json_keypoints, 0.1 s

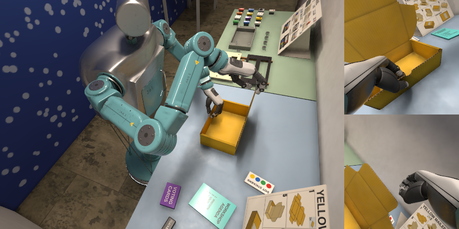R 560 -76 1127, 24 5 -97, 95 19 24, 8, tips 21 64 111, 21 87 125, 4 87 125. L 431 32 831, -6 -34 -94, -98 20 -1, 0, tips 16 -39 124, 22 -51 124, 4 -50 124. Base. Camera 577 -598 1590, -33 57 -75, 91 39 -11
{"right": {"points": [531.7, -81.3, 1244.0, 546.8, -78.2, 1124.2, 573.1, -72.9, 1130.8], "thumb": [20.8, 64.1, 111.2], "index": [21.2, 87.0, 125.0], "middle": [3.9, 86.5, 125.0]}, "left": {"points": [438.5, 72.6, 944.1, 421.5, 33.8, 831.4, 441.1, 29.9, 831.5], "thumb": [15.5, -38.8, 124.2], "index": [21.9, -50.8, 124.3], "middle": [4.0, -49.6, 124.1]}, "base": [0.0, 0.0, 0.000]}

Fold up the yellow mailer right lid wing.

{"right": {"points": [541.1, -80.2, 1239.3, 549.9, -79.7, 1118.8, 577.2, -75.2, 1124.1], "thumb": [20.9, 64.2, 111.1], "index": [21.2, 87.2, 125.0], "middle": [4.0, 86.3, 125.0]}, "left": {"points": [438.9, 71.9, 936.8, 420.7, 33.7, 824.0, 440.3, 29.9, 824.0], "thumb": [15.3, -70.7, 108.2], "index": [19.9, -36.9, 117.3], "middle": [5.1, -38.4, 118.0]}}
